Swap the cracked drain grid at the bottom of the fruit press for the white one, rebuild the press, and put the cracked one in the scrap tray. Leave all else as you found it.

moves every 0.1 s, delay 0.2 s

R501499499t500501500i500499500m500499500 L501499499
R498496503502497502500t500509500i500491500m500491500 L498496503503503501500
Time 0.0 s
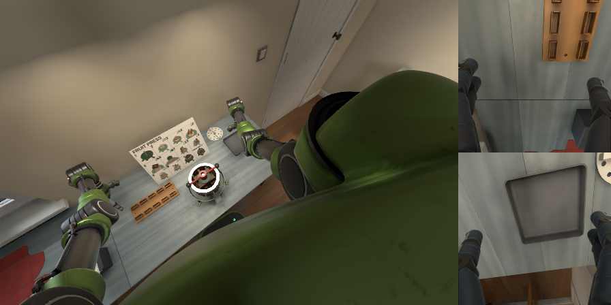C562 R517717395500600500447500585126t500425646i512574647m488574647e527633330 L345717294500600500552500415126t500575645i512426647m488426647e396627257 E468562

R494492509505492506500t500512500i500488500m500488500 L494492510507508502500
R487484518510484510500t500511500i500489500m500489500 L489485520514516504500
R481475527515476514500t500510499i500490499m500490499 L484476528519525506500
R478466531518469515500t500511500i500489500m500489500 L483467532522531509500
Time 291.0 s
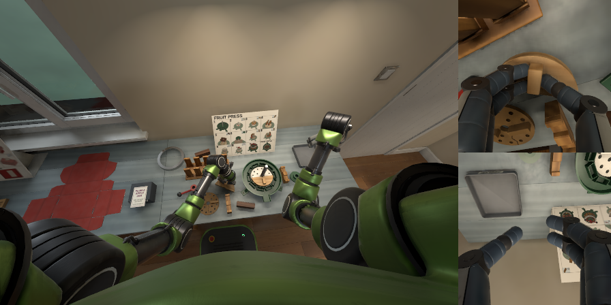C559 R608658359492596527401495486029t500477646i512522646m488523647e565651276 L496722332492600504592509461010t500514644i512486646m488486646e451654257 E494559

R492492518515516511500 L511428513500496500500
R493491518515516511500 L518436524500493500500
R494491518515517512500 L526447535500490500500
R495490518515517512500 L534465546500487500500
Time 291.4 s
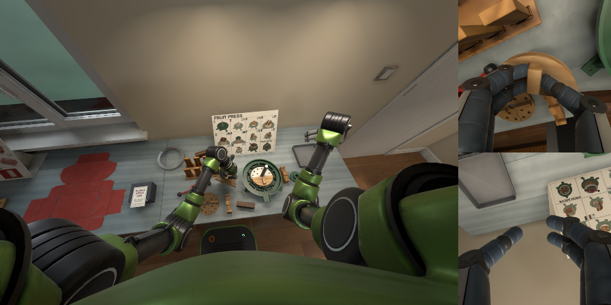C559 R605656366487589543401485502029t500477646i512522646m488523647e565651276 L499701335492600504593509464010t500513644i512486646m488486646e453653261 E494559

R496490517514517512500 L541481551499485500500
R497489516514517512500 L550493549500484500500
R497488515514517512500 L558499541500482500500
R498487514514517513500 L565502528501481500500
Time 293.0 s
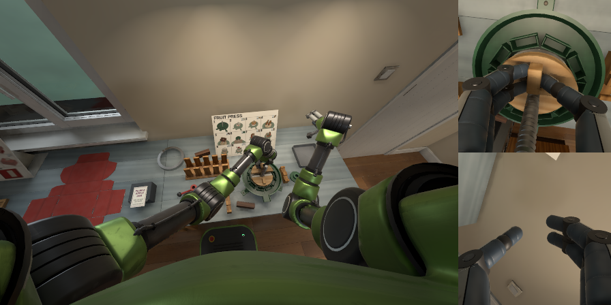C559 R605643383499549587438431538029t500477646i512522646m488523647e565651276 L548703348491600499599509512010t500513644i512486646m488486646e479637281 E494559

hold
hold
hold
L499500499499500500500
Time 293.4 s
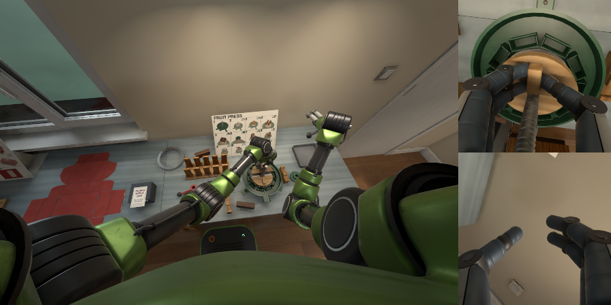C559 R605643383500549587439431539029t500477646i512522646m488523647e565651276 L548703348491600499599509512010t500513644i512486646m488486646e479637281 E494559

L500502498498500501500
L500504498497500501500
L500505497
L500506498
L500506498
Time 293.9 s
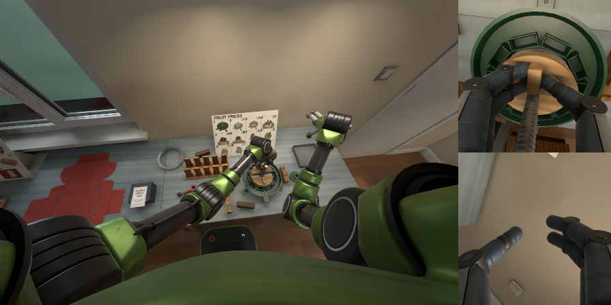C559 R605643383500549587439431539029t500477646i512522646m488523647e565651276 L548705348490599497599510512010t500513644i512486646m488486646e480636282 E494559

L500506499
L500506499
L499507499
L499507499
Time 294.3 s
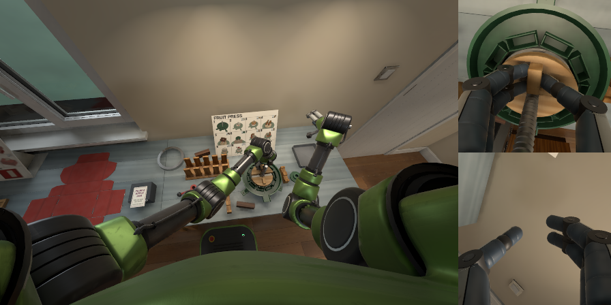C559 R605643383500549587439431539029t500477646i512522646m488523647e565651276 L549707348490599496599510512010t500513644i512486646m488486646e481636283 E494559

L499506499
L499506499
L499505499
hold
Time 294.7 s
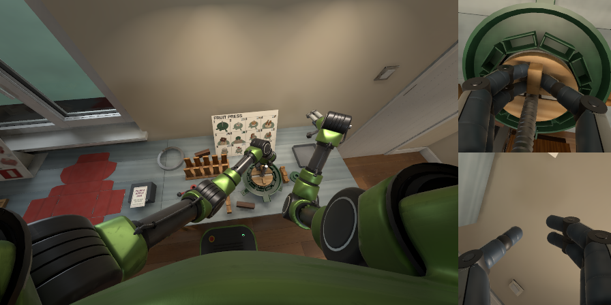C559 R605643383500549587439431539029t500477646i512522646m488523647e565651276 L549709348490599496599510512010t500513644i512486646m488486646e481635283 E494559

hold
hold
hold
R503493504507511509500t500492500i500508500m500508500
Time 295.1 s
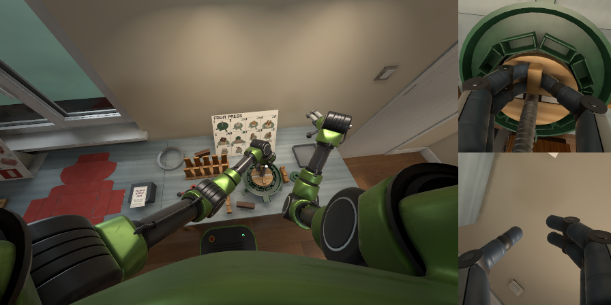C559 R605643383500549587439431539029t500477646i512522646m488523647e565651276 L549710348490599496599510512010t500513644i512486646m488487646e481635283 E494559

R507487509513521517500t500483500i500517500m500516500
R512483510518530524500t500476500i500524500m500524500
R515483508519533528500t500473500i500528500m500527500
R516485503518535529500t500473500i500529500m500527500
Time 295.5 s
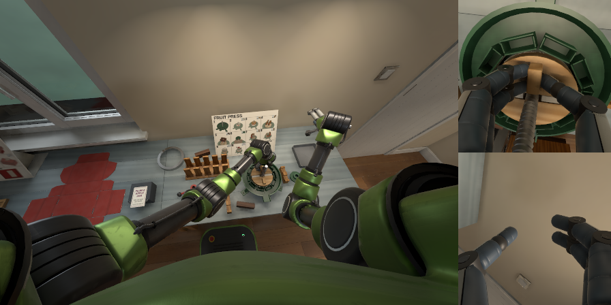C559 R607640386508540591456420540056t500462646i512536647m488536647e565651276 L549710348490599496599510512010t500513644i512486646m488487646e481635283 E494559

R517488499517535530500t500472499i500529499m500529499
R516492496516535531500t500483500i500516500m500517500 Lt500480491i500519491m500520491
R516496494515535531500t500490500i500510500m500512500
R515500490514536532500t500495500i500505500m500505500
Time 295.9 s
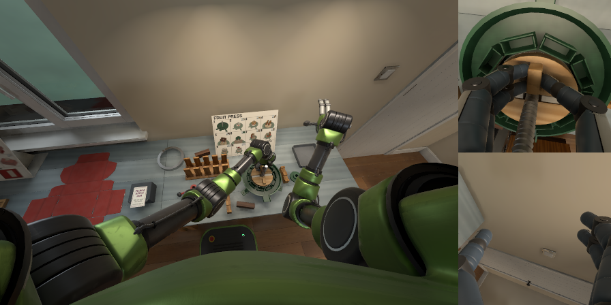C559 R613636387532529590498405532122t500430646i512569647m488569647e565651276 L549710348490599496599510512010t500514644i512487646m488487646e481635283 E494559

R514504488513536532500
R511507485512536533500
R508510483511535533500
R504513481510535534500
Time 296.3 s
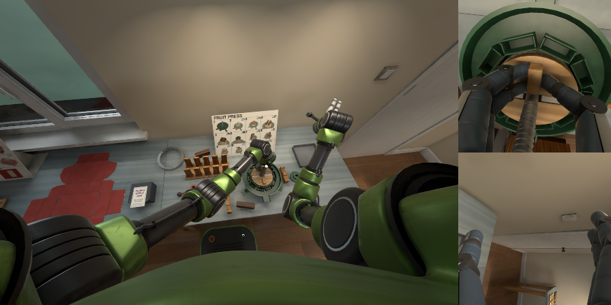C559 R619637384554532578539408510126t500425646i512574647m488574647e565651276 L549710348490599496599510512010t500514644i512487646m488487646e481635283 E494559

R501516480508535534500
R497519479507535534500
R493521479506535535500
R488522479505535535500
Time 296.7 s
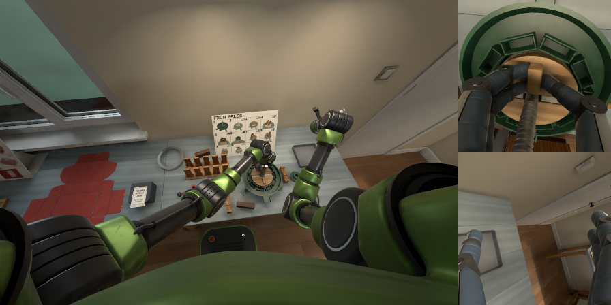C559 R620642378566547558567429481126t500425646i512574647m488574647e565651276 L549710348490599496599510512010t500514644i512487646m488487646e481635283 E494559

R483522479504535536500
R478522479502534536500
R473521479501534536500
R469519480500533537500
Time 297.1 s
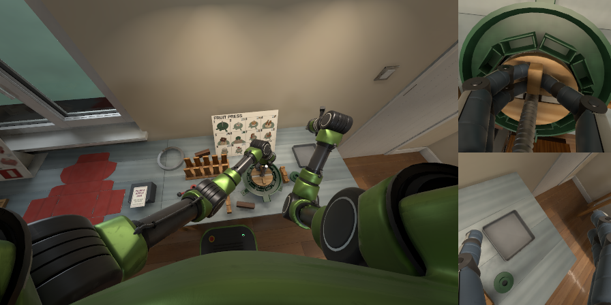C559 R616650371562570537576458451126t500425646i512574647m488574647e565651276 L549710348490599496599510512010t500514644i512487646m488487646e481635283 E494559

R465517481499533537500
R461514483498533537500
R460511484497532536500
R466507487497525529500
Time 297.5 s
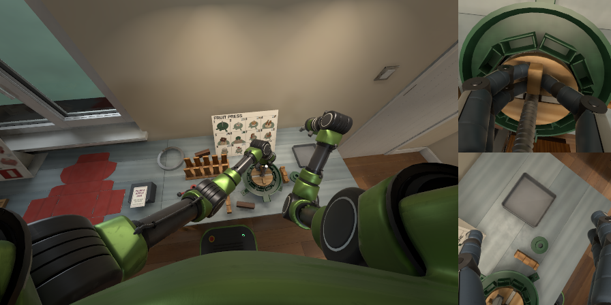C559 R606656365539590518565487425126t500425646i512574647m488574647e565651276 L549710348490599496599510512010t500514644i512487646m488487646e481635283 E494559

R475503491497518521500
R485501494498510512500
R492500497
hold
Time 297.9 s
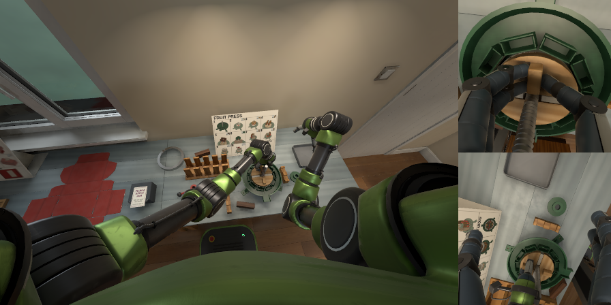C559 R596659362517598509547499412126t500425646i512574647m488574647e565651276 L549710348490599496599510512010t500514644i512487646m488487646e481635283 E494559

hold
hold
hold
R499510496498502504500 Lt500490496i500510496m500510496
R498522492497505508500 L499498498t500499500i500501500m500501500
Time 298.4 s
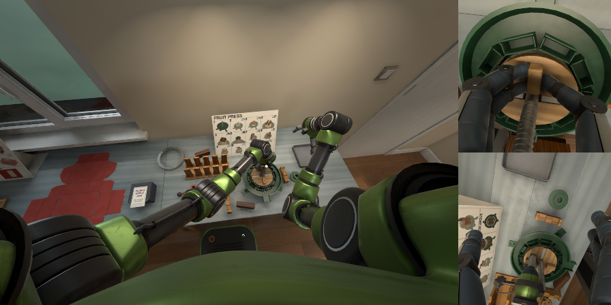C559 R595659361515598508546500411126t500425646i512574647m488574647e565651276 L549710348490599496599510512010t500514644i512487646m488487646e481635283 E494559

R497537488494508513500 Lt500501500i500499500m500499500
R496547485493510516500 Lt500502500i500497500m500497500
R495553483492511519500 L499498499t500503500i500496500m500496500
R495556481492512520500 L499495499t500506500i500494500m500493500
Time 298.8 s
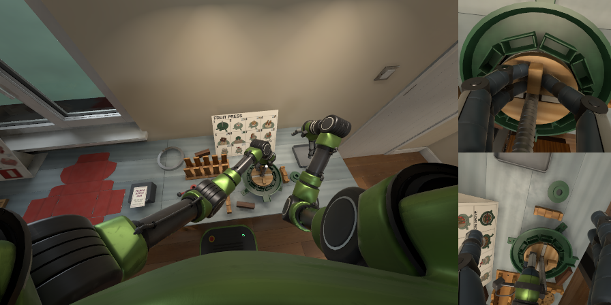C559 R595668359505600502540500408126t500425646i512574647m488574647e565652273 L549710348490599496599510512014t500516645i512485646m488485646e481635283 E494559

R496556481493512521500 L499484498t500507500
R496557480494513521500 L498472498i500496500
R496557479495513521500 L495458498
R495558479495513521500 L489449498501498500500
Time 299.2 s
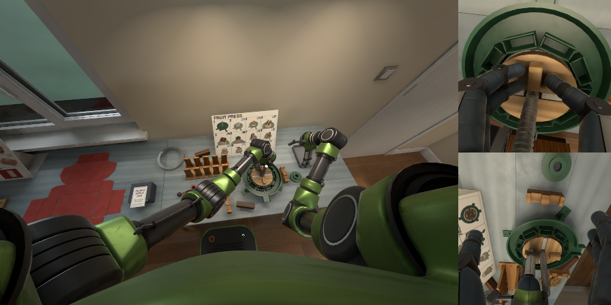C559 R593686353482598495528500404126t500425646i512574647m488574647e564653268 L549707348490599496599510512027t500523645i512479646m488479646e480636282 E494559

R494562479496512520500 L475445497501495500500t500500501
R494565481497511518500 L460448496501492500500
R494560486498508513500 L446456493501489500500
R496549491499505508500 L436465490502487500500i500499500
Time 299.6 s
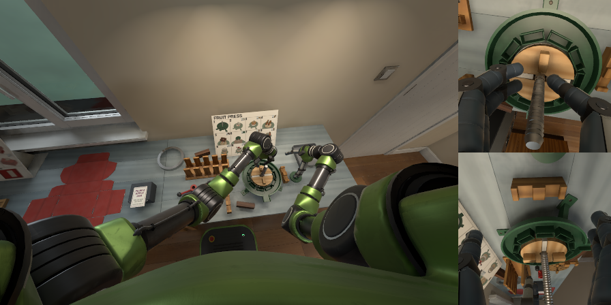C559 R591705347460591494515500401126t500425646i512574647m488574647e564654264 L543691347491600497598509516028t500524645i512478646m488478646e476640279 E494559

R497532496 L430474490502485500500
L427481490502485500500
L426486490502485500500
L425489489502484501500
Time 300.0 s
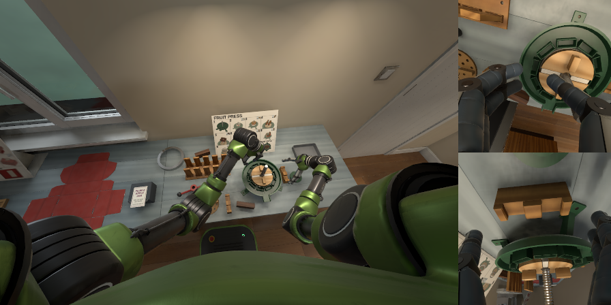C559 R590718345453588495511500401126t500425646i512574647m488574647e565654264 L523681345492600499595508530029t500523646i512477646m488478646e464647271 E494559

L425490489502484501500
L424490489502484501500
L423490489502485501500
L422490489502485501500
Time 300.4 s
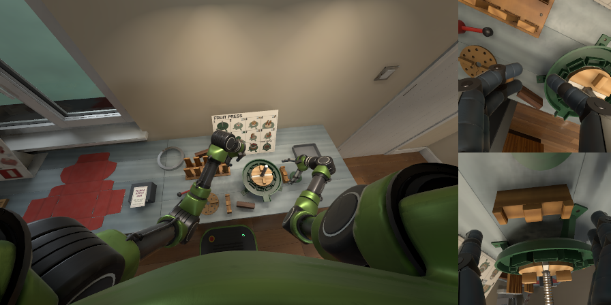C559 R590718346453588495510500401126t500425646i512574647m488574647e565654264 L501678343493600500589507546029t500523646i512477646m488478646e454652262 E494559

L422489488502484501500
L424489488502484501500
L425490488502484501500
L425491489502485501500
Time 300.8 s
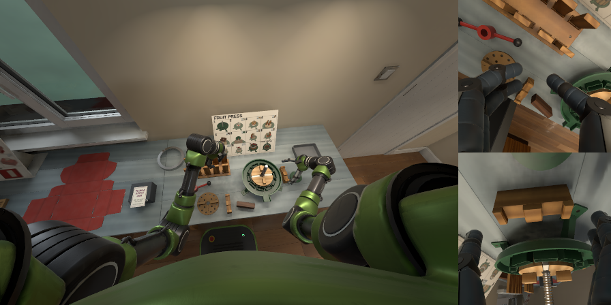C559 R590718346453588495510500401126t500425646i512574647m488574647e565654264 L477675340492600501580506560029t500523646i512477646m488478646e447655253 E494559

L426491490502485502500
L426491491502485502500
L425492490502484502500
L424491490503484502500
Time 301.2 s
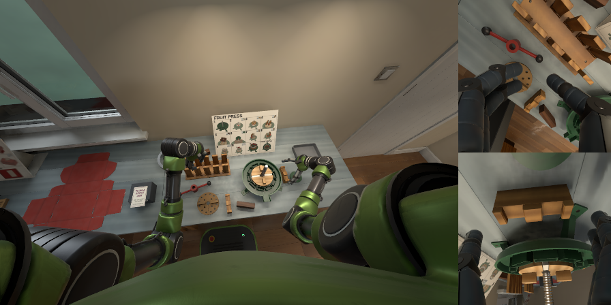C559 R590718346453588495510500401126t500425646i512574647m488574647e565654264 L454672337492600502569505572029t500523646i512477646m488478646e443656247 E494559

L424491489502484502500
L424489489502485502500
L425488491502485502500
L426487492502485502500
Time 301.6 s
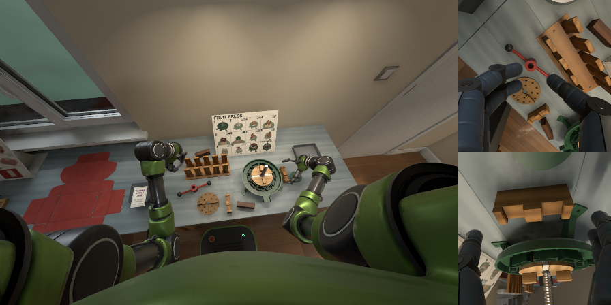C559 R590718346453588495510500401126t500425646i512574647m488574647e565654264 L431669334490600503556503583029t500523646i512477646m488478646e442656245 E494559

L427487493502484502500
L427488493502484503500
L426489492502484503500
L425491490502485503500
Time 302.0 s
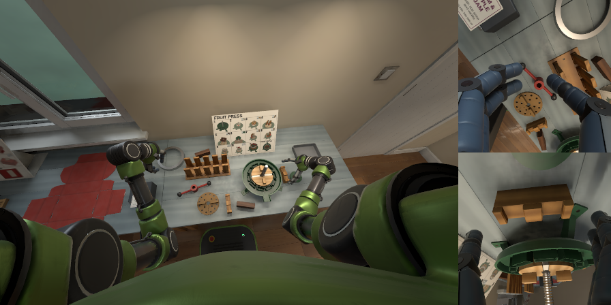C559 R590718346453588495510500401126t500425646i512574647m488574647e565654264 L409665332489599503542502591029t500523646i512477646m488478646e439655248 E494559

L424491489502485503500
L423491489501485502500
L424490489501484502500
L426490489501485503500
